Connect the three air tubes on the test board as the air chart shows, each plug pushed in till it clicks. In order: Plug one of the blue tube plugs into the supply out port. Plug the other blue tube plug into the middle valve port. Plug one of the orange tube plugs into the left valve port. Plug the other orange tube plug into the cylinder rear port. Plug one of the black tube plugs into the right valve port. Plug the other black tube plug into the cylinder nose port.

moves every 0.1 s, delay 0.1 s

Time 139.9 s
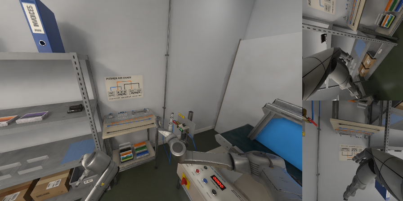C522 R527594397520442579430549553104t509490633i525612635m506613635r489613631e614600315 L407645341438575477535500406104t509510633i525388635m506387635r489387631e417646257 E485522

R496549501471515551500e470507517
R491547496474516546500e472503517
R488545490476517542500e474501516
R487541485478518537500e476500514
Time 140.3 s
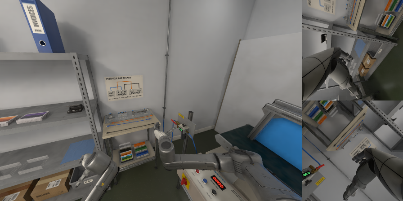C522 R527618397558506581419514557104t509490633i525612635m506613635r489613631e602604321 L407645341438575477535500406104t509510633i525388635m506387635r489387631e417646257 E485522

R486537481480519532500e477499513
R487532480483519527500e478498512
R487528479486519522500e479497511
R489523479488518518500e481497510
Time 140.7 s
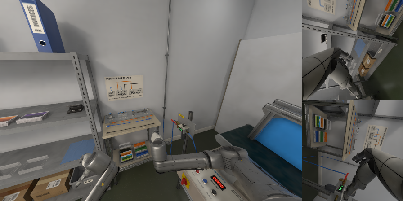C522 R522636389564553555435499576104t509490633i525612635m506613635r489613631e593604326 L407645341438575477535500406104t509510633i525388635m506387635r489387631e417646257 E485522

R490518479490517515500e483497509
R492515481492515512500e485498507
R493511484494513509500e487498506
R495508486495510506500e489498505
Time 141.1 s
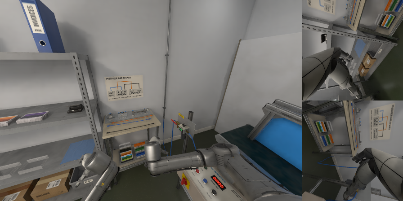C522 R518645380562572532456498590104t509490633i525612635m506613635r489613631e587603329 L407645341438575477535500406104t509510633i525388635m506387635r489387631e417646257 E485522

R496505489497508504500e492499504
R498503493498505503500
R499502496
hold
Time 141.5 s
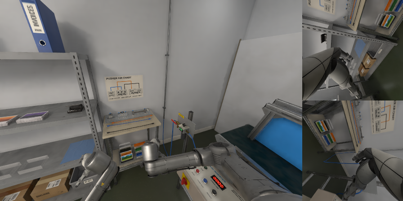C522 R516647376560576523465500594104t509490633i525612635m506613635r489613631e584602331 L407645341438575477535500406104t509510633i525388635m506387635r489387631e417646257 E485522

R500499499500501500500
R500498499
hold
Re499490505
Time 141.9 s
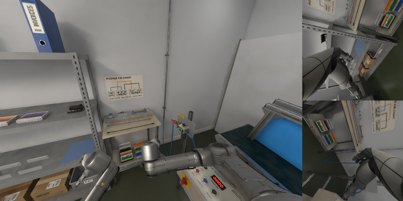C522 R516647376560577522466500594104t509490633i525612635m506613635r489613631e583603331 L407645341438575477535500406104t509510633i525388635m506387635r489387631e417646257 E485522

Re499474512
Re497463516
R499499499e495459517
Re492457516
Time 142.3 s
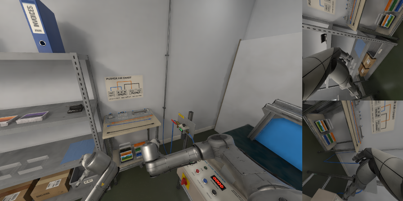C522 R516648376561576522465500594104t509490633i525612635m506613635r489613631e583594335 L407645341438575477535500406104t509510633i525388635m506387635r489387631e417646256 E485522

Re490457515
Re487457513
Re487464510
R500498499
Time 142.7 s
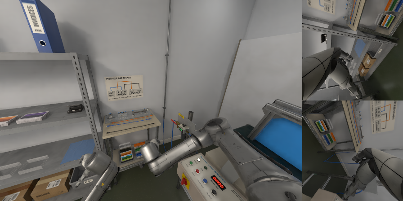C522 R516648376561576523466500594104t509490633i525612635m506613635r489613631e579577341 L407645341438575477535500406104t509510633i525388635m506387635r489387631e417646256 E485522

hold
hold
hold
hold
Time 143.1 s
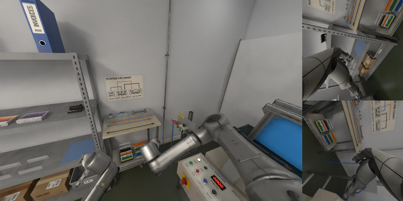C522 R516648376560577522466500594104t509490633i525612635m506613635r489613631e577572342 L407645341438575477535500406104t509510633i525388635m506387635r489387631e417646256 E485522

Lm500501500
Li497500500m499516499r500509501
Li494500500m498543486r499540495
Li493500500m500558462r500566467
Li495500500m501545450r500555446
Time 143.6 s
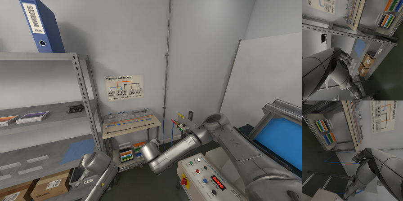C522 R516648376560577522466500594104t509490633i525612635m506613635r489613631e577572342 L407645341438575477535500406090t509510633i520388635m505420628r488415630e417646256 E485522

Li497500500m502521462r502526452
Lm501505482r501505475
Lm500501494r501500491
Lm500500498r500500495
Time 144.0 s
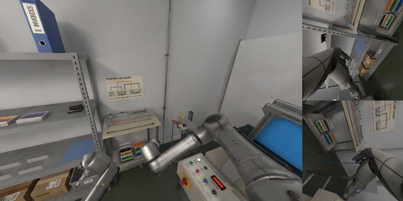C522 R516648376560577522466500594104t509490633i525612635m506613635r489613631e577572342 L407645341438575477535500406073t509510633i516389635m507453582r489457576e417646256 E485522

Rm500499500
Ri497500500m499484499r500491501
Ri494500500m498457486r499460495
Ri493500500m500442462r500434467
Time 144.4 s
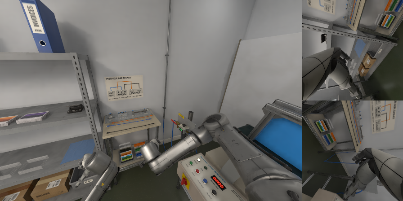C522 R516648376560577522466500594101t509490633i523612635m506602635r489607632e577572342 L407645341438575477535500406073t509510633i516389635m506453580r489457572e417646256 E485522

Ri495500499m501455450r500445446
Rm502479462r502474452
Rm501495482r501496473
Rm500499494
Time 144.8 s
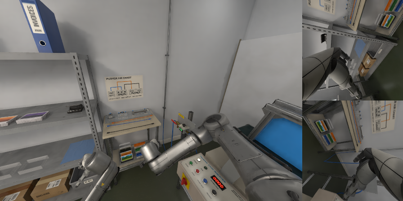C522 R516648376560577522466500594072t509490633i517608636m506548584r489543578e577572342 L407645341438575477535500406073t509510633i516389635m506453580r489457572e417646256 E485522

Rr500500495
Rm500500499 B501500500
B504499500
R500499499 B509498500
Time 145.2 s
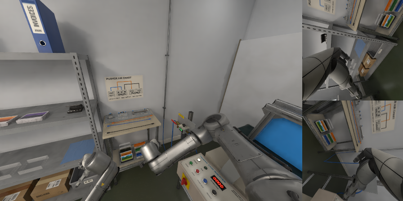C522 R516648376560577522466500594071t509490633i517608636m506547580r489543572e577572342 L407645341438575477535500406073t509510633i516389635m506453580r489457572e417646257 E485522

B515497500
B520497500
B524496500
B529495500
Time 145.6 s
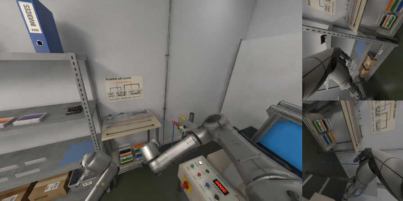C522 R516648376560577522466500594071t509490633i517608636m507547580r489543571e577572341 L407645342438575477535500406073t509510633i516389635m506453580r489457572e417646256 E485522

B533494500
B537493500
B541492500
B545492500
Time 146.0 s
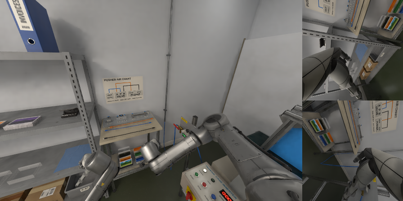C522 R516647376560577522466500594071t509490633i517608636m507547580r489543571e577572342 L407645342438575477535500406073t509510633i516389635m506453580r489457572e417646257 E485522

B548492500
B551491500
B553490500
B555490500
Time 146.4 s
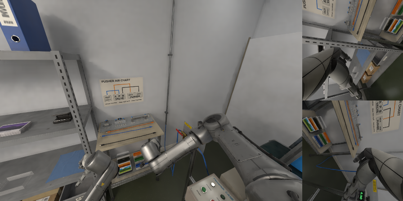C522 R516648376561577522466500594071t509490633i517608636m507547580r489543571e577572339 L407645342438575477535500406073t509510633i516389635m506453580r489457572e418646254 E485522

B556490500
B557490500
B558490500
B558490500
